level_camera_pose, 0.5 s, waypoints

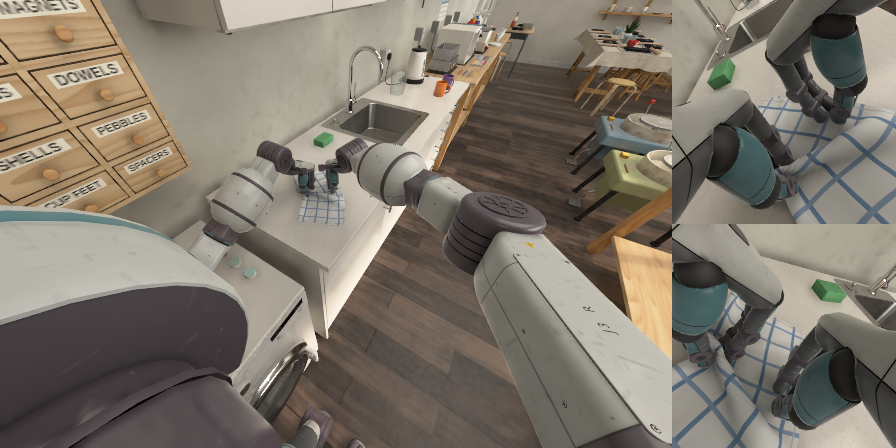R -15 596 729, -8 100 1, -25 -3 97, 1, tips 22 46 153, 30 69 155, 6 65 155. L -114 603 720, 7 100 -1, -36 2 -93, 5, tips 21 -42 154, 30 -65 155, 6 -70 154. Head 33 49. Camera 1535, 0 75 66, 100 0 0
R496649432492600501475497597001t500500500i500500500m500500500 L472651430507600499464502407005t500500500i500500500m500500500 E500500

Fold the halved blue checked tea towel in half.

R496650433492600501475497597000t503526490i499481493m501492496 L472652430508600499464502407000t500497499i500505499m500509500
